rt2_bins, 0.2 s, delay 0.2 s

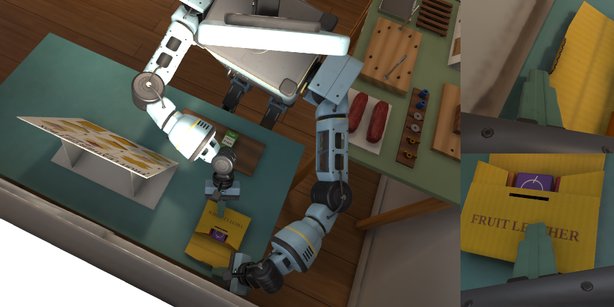R 540 169 49, 54 35 -77, 52 -85 -2, 0. L 702 259 31, 30 -59 -75, -92 -37 -8, 0. Base. Camera 729 221 1069, -36 -13 -93, -54 84 9

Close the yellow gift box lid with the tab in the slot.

0 128 128 128 128 128 128 255 119 126 140 127 129 128 255 128 128 128
